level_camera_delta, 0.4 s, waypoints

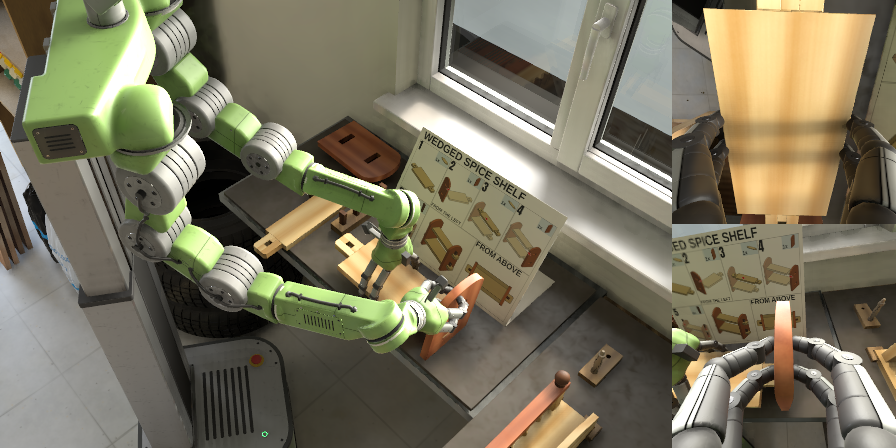R 198 1184 851, 57 56 60, 67 11 -73, 11, tips 19 -14 145, 18 14 145, -18 13 145, -18 -14 145. L 87 1323 1020, -4 100 4, 73 0 68, 124, tips 18 71 146, 18 -69 147, -18 -69 147, -18 71 146. Base. Camera 2201, -2 74 67, 100 3 0

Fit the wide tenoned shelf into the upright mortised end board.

R498509501499500501489t500522489i500466480m500466480r500535479 L506496496500500500486t500474505i500544503m500545503r500446503 B500500500
